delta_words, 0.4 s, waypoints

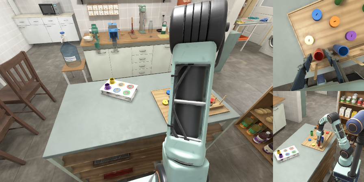R 248 562 511, -1 100 8, 99 0 15, 56. Base. Camera 643, 0 67 74, 100 0 0

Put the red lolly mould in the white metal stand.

R down 2 tipaway 0 close 28 B500500500
